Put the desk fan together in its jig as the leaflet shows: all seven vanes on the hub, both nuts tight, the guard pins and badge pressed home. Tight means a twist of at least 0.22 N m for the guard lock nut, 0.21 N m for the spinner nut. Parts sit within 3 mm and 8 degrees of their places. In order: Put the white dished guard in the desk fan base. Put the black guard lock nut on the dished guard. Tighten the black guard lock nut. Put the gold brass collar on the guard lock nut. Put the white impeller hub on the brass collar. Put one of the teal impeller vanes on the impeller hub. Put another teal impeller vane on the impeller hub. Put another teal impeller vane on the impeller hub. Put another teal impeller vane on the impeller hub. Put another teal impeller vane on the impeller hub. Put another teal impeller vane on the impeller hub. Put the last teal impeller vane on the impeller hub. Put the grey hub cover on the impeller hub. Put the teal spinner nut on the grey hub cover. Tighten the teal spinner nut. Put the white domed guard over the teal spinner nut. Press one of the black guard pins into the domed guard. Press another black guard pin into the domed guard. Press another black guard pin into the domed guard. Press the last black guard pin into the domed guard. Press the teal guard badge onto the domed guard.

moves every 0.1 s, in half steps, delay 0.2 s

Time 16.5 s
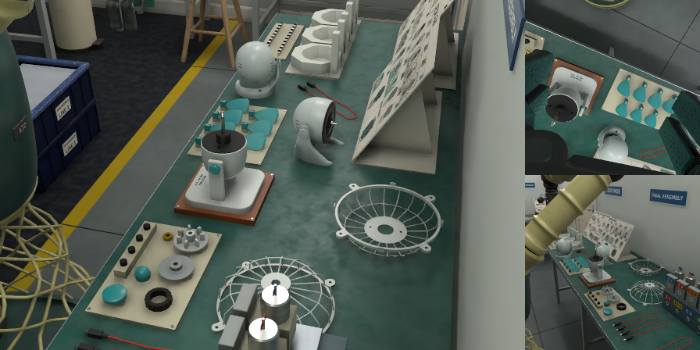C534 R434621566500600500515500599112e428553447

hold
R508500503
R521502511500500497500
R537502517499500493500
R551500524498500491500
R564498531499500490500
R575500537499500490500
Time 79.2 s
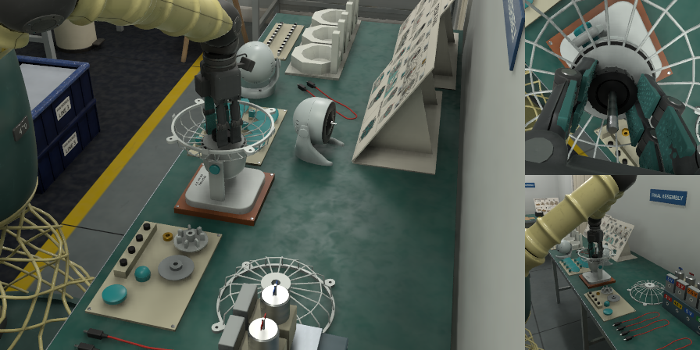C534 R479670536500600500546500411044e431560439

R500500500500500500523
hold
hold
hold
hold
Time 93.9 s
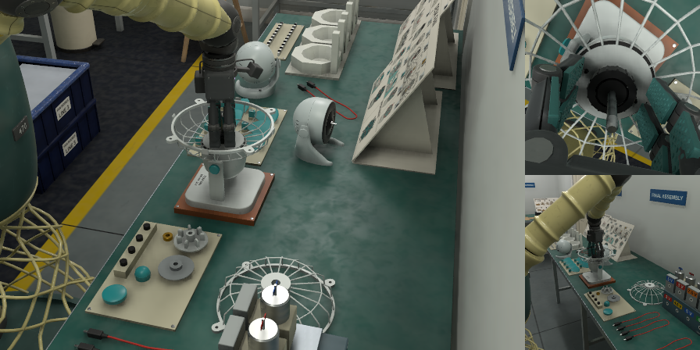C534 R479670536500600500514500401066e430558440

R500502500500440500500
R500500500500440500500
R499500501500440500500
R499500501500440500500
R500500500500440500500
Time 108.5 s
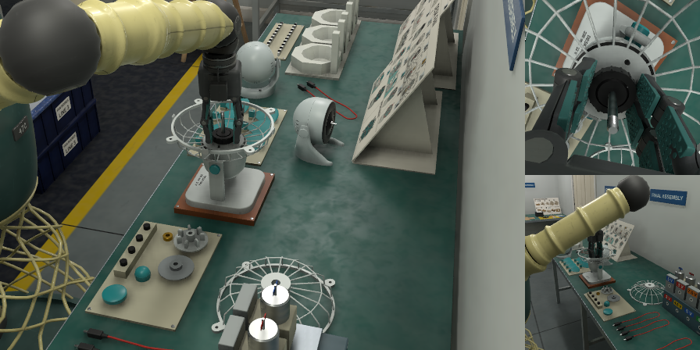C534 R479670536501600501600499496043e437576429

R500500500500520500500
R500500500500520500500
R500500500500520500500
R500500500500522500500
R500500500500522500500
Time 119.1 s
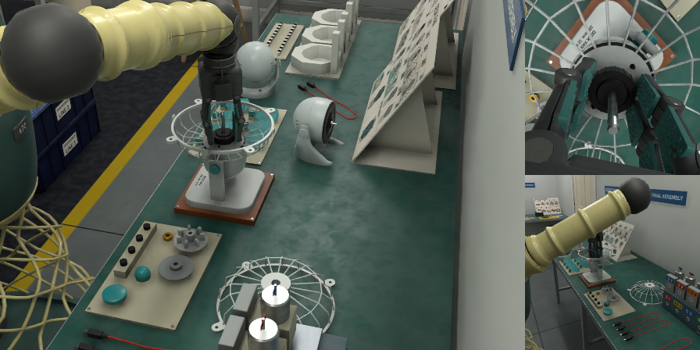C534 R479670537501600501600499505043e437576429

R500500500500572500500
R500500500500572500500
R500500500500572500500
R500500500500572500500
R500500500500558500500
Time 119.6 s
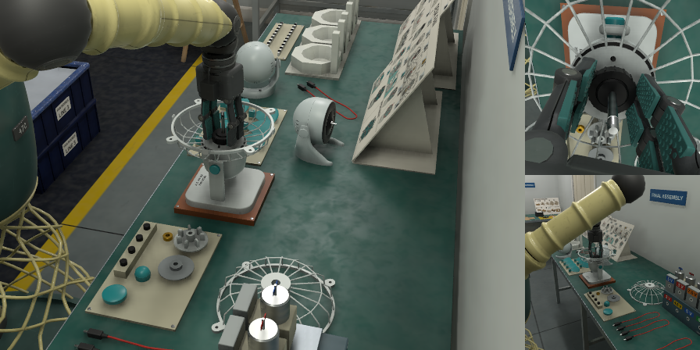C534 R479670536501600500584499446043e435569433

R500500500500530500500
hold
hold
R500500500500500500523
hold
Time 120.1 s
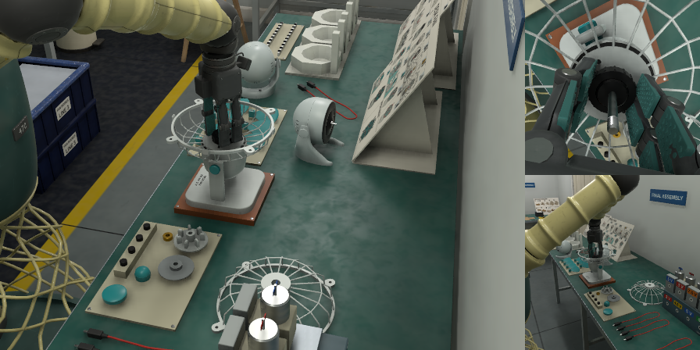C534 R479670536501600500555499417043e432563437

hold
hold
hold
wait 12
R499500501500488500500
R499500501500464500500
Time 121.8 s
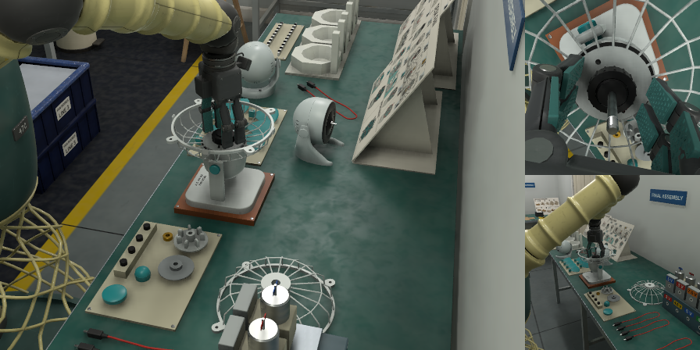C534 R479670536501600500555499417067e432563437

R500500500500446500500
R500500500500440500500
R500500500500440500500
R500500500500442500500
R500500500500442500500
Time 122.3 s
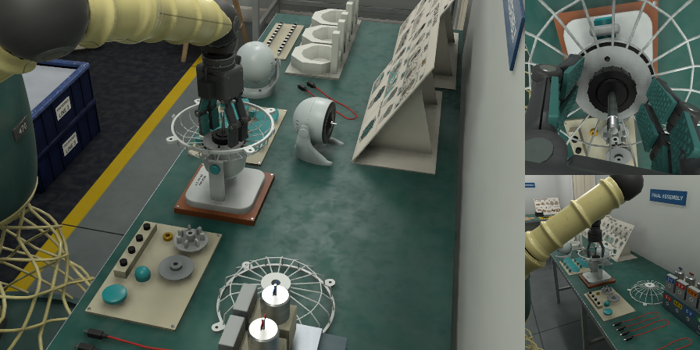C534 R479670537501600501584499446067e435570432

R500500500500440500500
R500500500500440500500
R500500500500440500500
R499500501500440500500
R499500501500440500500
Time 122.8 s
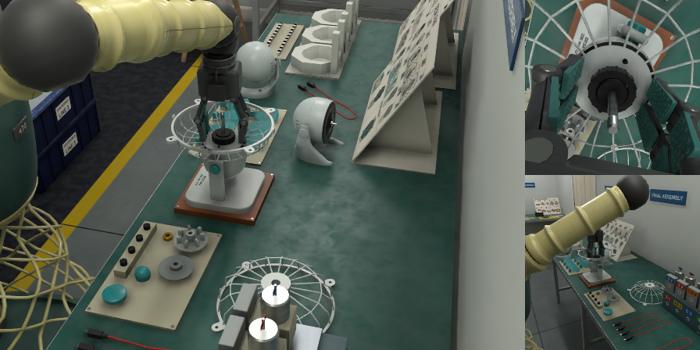C534 R479670536501600501600499501067e437577428

R499500501500440500500
R500500500500442500500
R500500500500442500500
R500500500500440500500
R499500501500440500500
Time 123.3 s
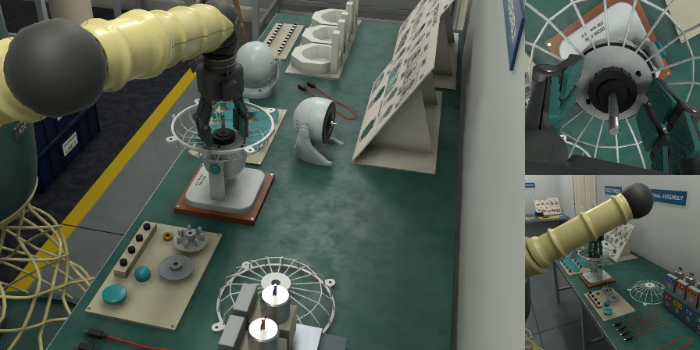C534 R479670536500600502583499555067e440584425

R500500503500440500500
R500500500499452499500
R500500500500476500500
hold
hold
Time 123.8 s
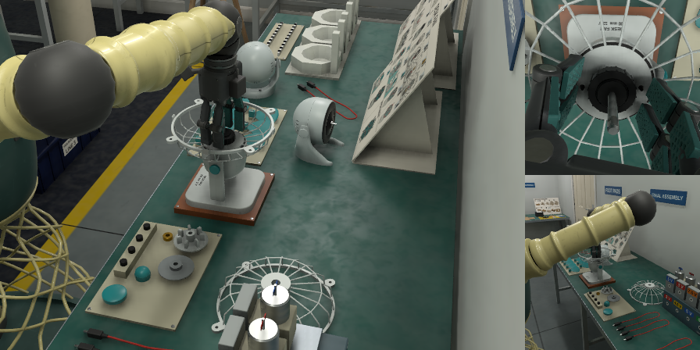C534 R479670536500600501546499589067e441589424

hold
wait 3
R500500500500500500460
R500500500500500500460
R499500501500500500460
R499500501500500500460
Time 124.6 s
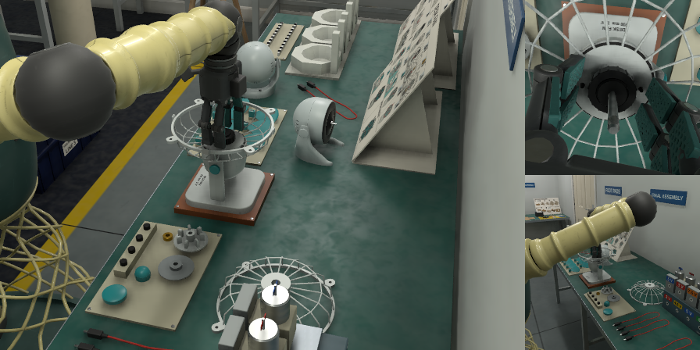C534 R479670536499600502545499589059e441589424

R499500501500500500490
R500500500500500500490
R500500500500500500490
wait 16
R499500501500514500500
R499500501500544500500
R499500501500566500500
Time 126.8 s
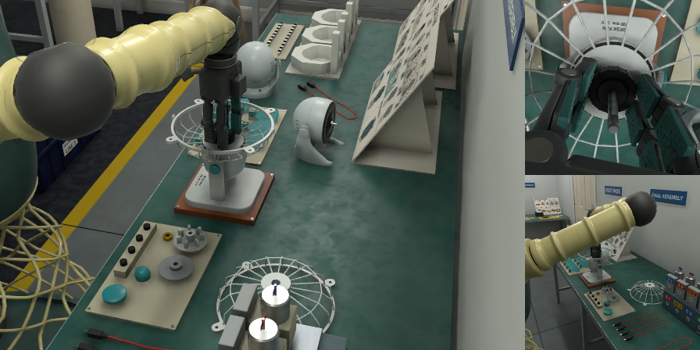C534 R479670536499600502547499588043e441588424

R499500501500572500500
R500500500500572500500
R500500500500572500500
R500500500500572500500
R501500501500572500500
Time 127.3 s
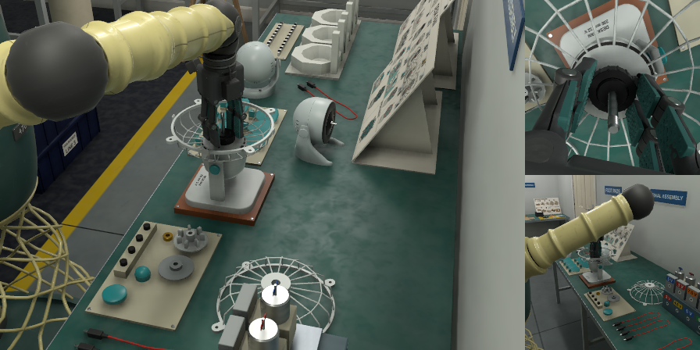C534 R479670536500600501589499545043e439581427

R501500501500572500500
R500500503500572500500
R500500503500572500500
R500500500500572500500
R500500500500572500500
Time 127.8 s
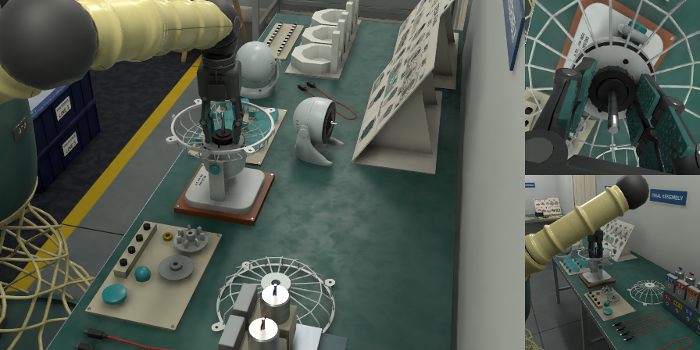C534 R479670536501600501597499477043e436572431

R500498500500574500500
R500500500500476500500
hold
hold
hold
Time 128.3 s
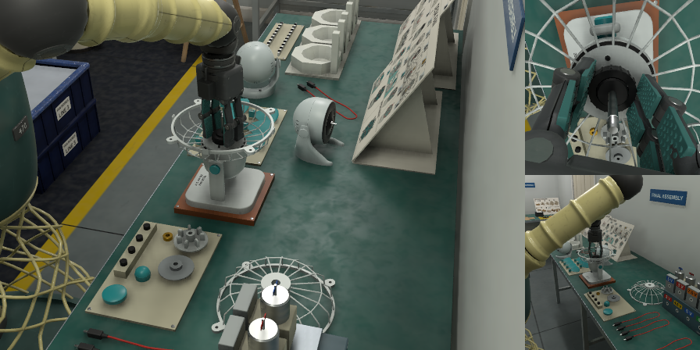C534 R479670536501600501588499452044e435570432

hold
R499500501500500500523
hold
hold
hold
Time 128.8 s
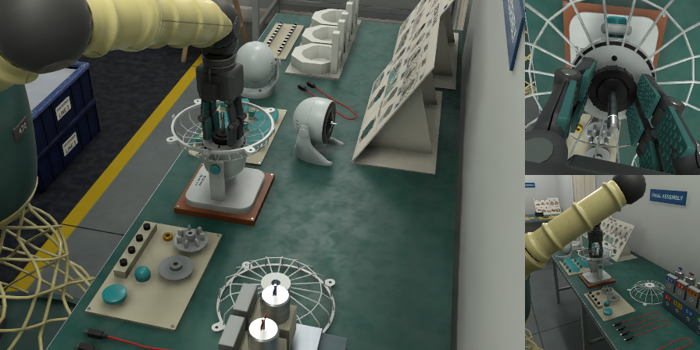C534 R479670536501600501589500455050e435570432

hold
hold
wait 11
R500500500500488500500
R500500500500464500500
R501500499500446500500
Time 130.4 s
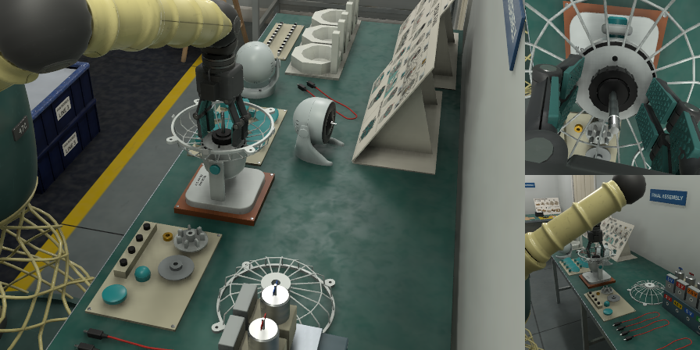C534 R479670536501600501591500458066e435571431

R501500499500440500500
R501498501500440500500
R500500503500440500500
R499500501500440500500
R500500500500440500500
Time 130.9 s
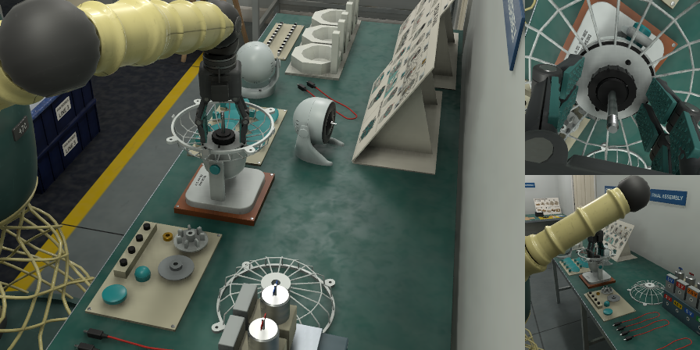C534 R479670536500600501599500512066e438578428

R500498500500440500500
R500502500500452500500
R500500500500476500500
hold
R499500501
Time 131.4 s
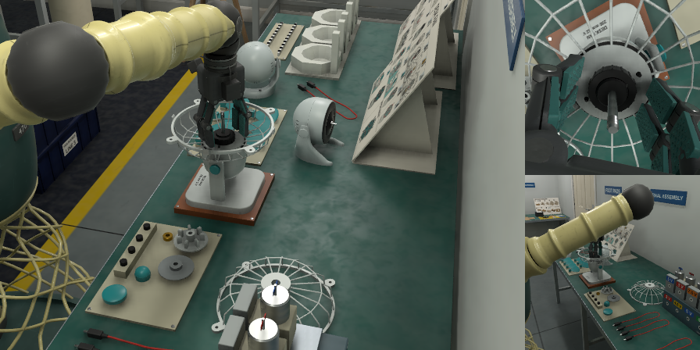C534 R479670536500600502584499554066e439583426

hold
hold
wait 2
R500500500500500500460
R500500500500500500460
R499500501500500500460
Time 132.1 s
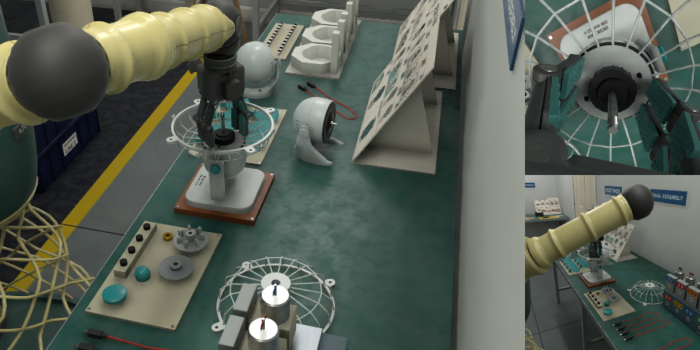C534 R479670536499600501584500555066e440583426

R499500501500500500460
R499500501500500500460
R499500501501500499490
R500500500500500500490
R500500500500500500490
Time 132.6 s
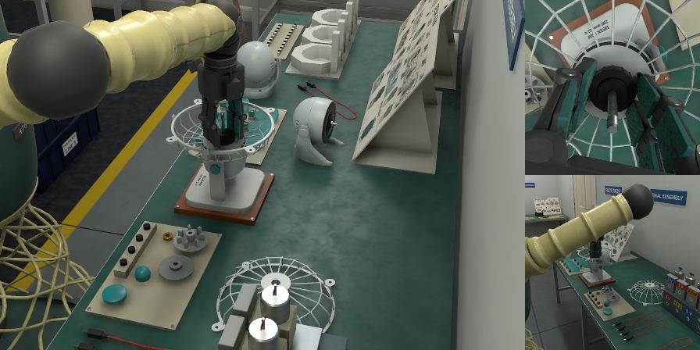C534 R479670536499600501584500554043e440583426

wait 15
R499500499500504500500
R500500500500512500500
R499500501500522500500
R500500500500500500500
hold
hold
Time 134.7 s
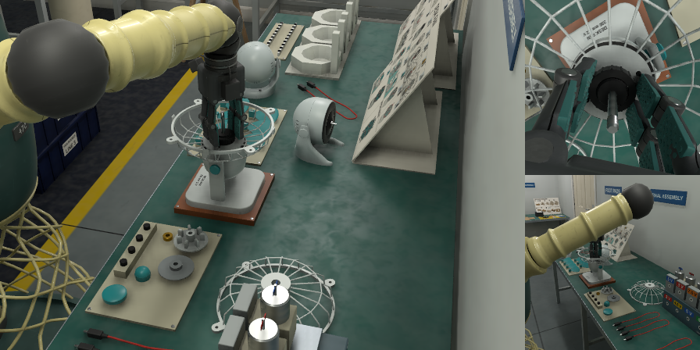C534 R479670536499600501587500549044e439582426

hold
hold
R500500500500498500523
hold
hold
hold
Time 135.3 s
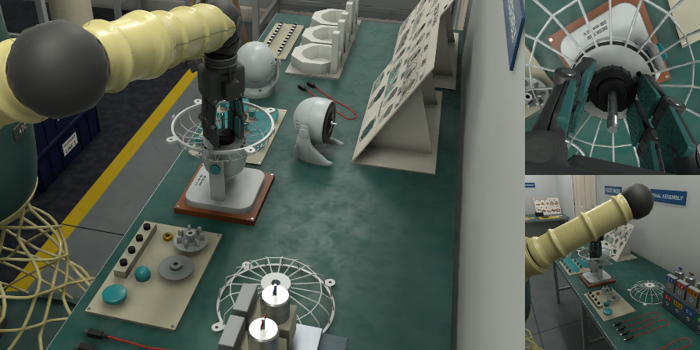C534 R479670536499600501586500552061e439583426

hold
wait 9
R499484501
R500466503
R501446501
R501434499500498500503
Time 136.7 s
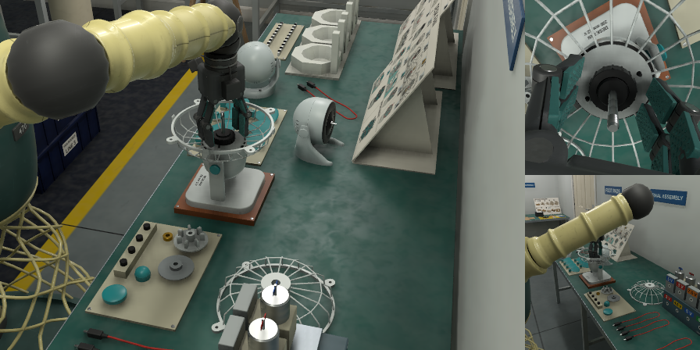C534 R479668536499600501585500552066e439581426

R496432490501496501503
R487438480503492503491
R473462462505484506500
R461486446507476510492
R455502436508472512500
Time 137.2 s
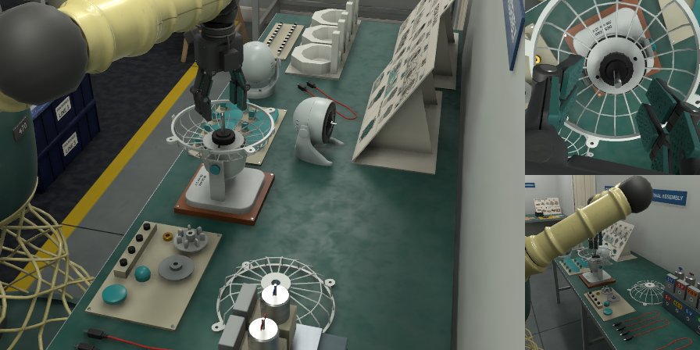C534 R478652534498600502584500555061e434576423

R452506435509470513493
R451508437509468513500
R449508435509470513493
R452508435509470513500
R453506437509470513494
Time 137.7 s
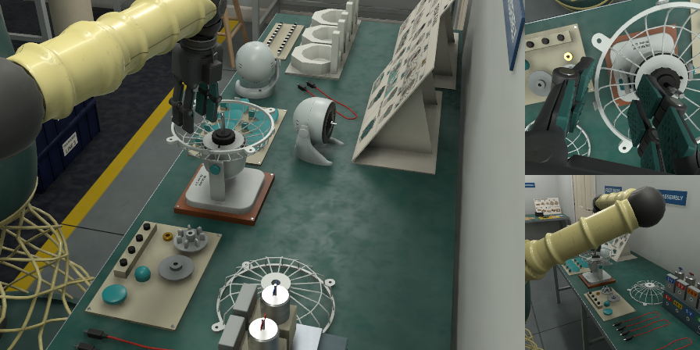C534 R464651516486599509564502577043e422587399

R455512441509470513500
R457524444508472512497
R468546462505478512500
R480568481505484512500
R490586495502488511500
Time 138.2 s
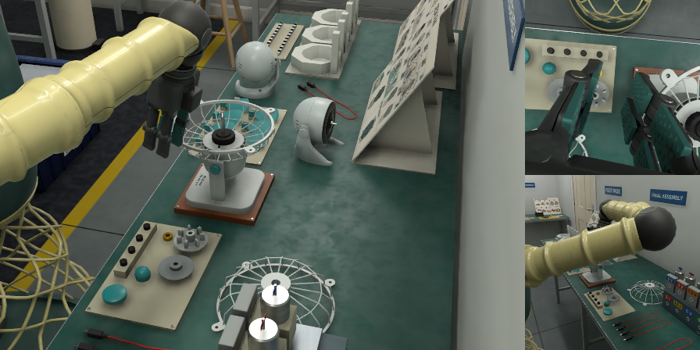C534 R453654501474596512543500590032e413597387

R493594501502490511497e525556501
R494596503504490510500
R494594503502490509500
R494584505501492507500
R494568505503494506500
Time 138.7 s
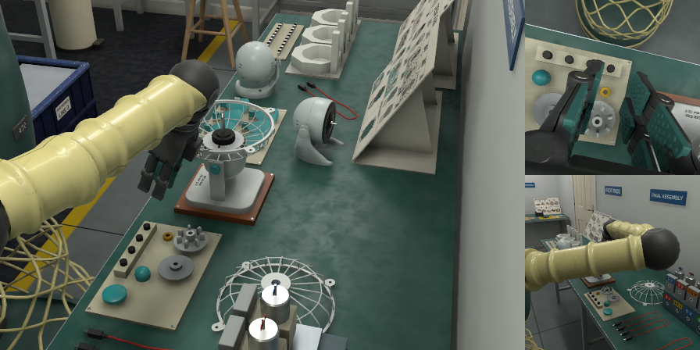C534 R450680498462592512531500595029e418613385

R497552503503496506500
R499536501503496503503
R500520503
hold
R500500500499500499495
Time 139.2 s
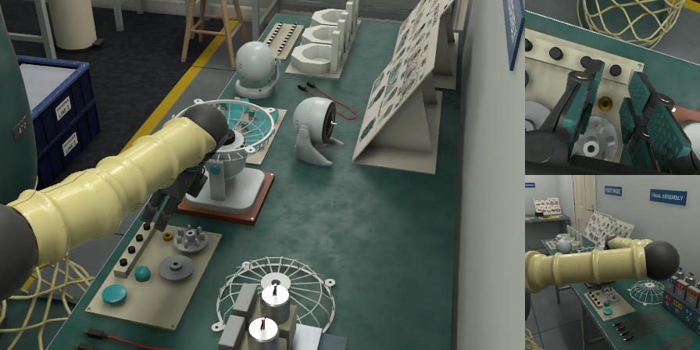C534 R449695499456589512526500597029e422620386

hold
hold
hold
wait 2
R500504500
R501510501
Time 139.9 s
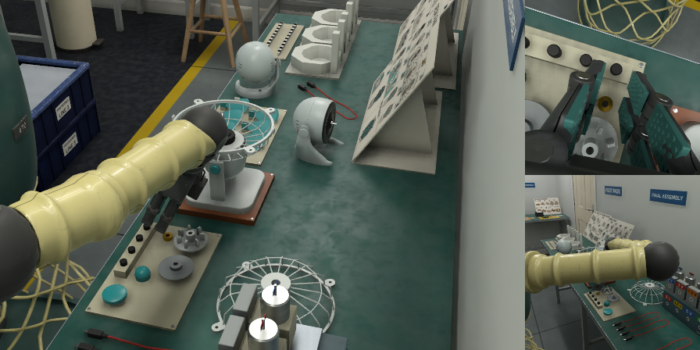C534 R449696499457589511525500597027e422620387

R501516501
R501520501500502503500
R500520500
R500520500500500500500
R499516501
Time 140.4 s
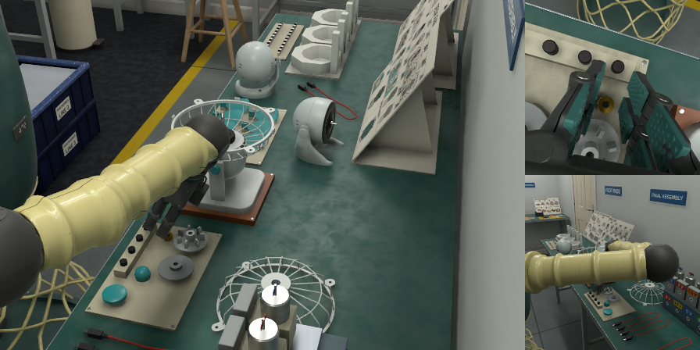C534 R449700499456589512526500597027e423622387

R499512501
hold
R500502500
hold
hold
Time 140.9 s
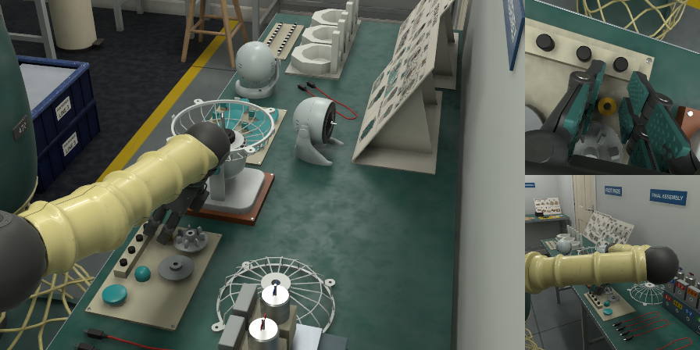C534 R449703499456589512526500597027e423623387

hold
hold
hold
R501500501
R501502501
hold
R500500500
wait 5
R500500500500500500473
hold
hold
hold
hold
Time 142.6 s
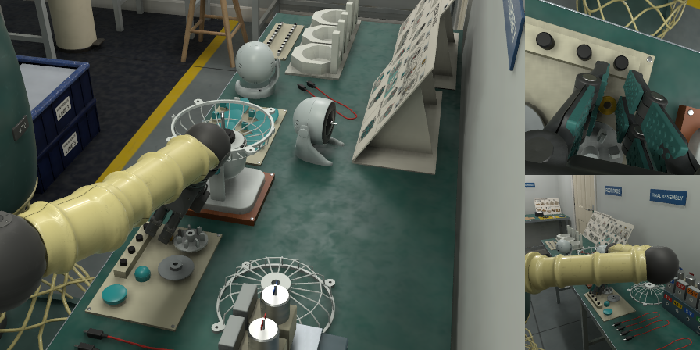C534 R449703499456589512526500597019e423624387

hold
R500486500
R501472499
R500454500
R499440501
R499426501
R499416499
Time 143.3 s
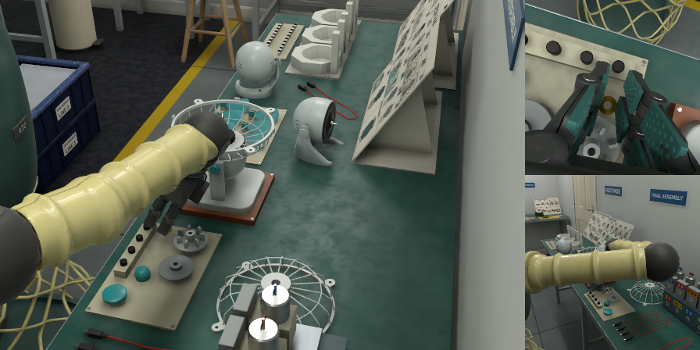C534 R449694499456589512526500597019e421619387

R499412499
R499412499
R499412501
R501414504
R509420516
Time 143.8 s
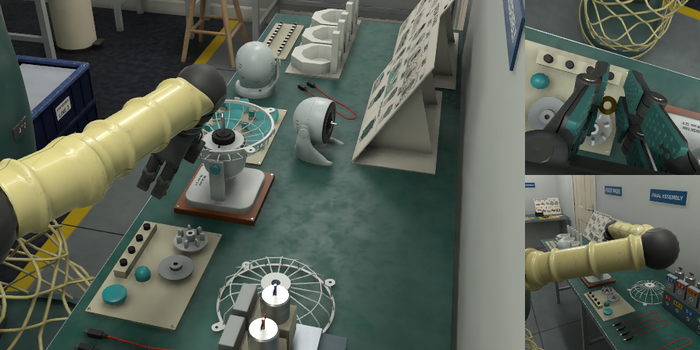C534 R449672498456589512526500597019e418610386

R520426531e520470528
R528436542
R533448548
R538466557
R545484567
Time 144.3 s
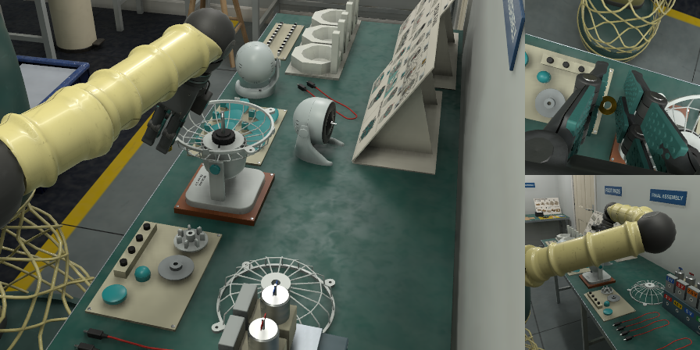C534 R454651507456589511526500597019e423598394

R549494572
R552498572
R552498572
R552500572
R544502563
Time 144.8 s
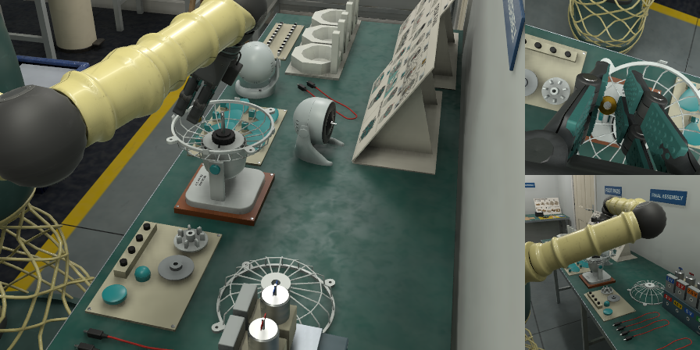C534 R468648526455589511526501597019e437595413

R533504551
R518508532
R509512516
R503510506
hold
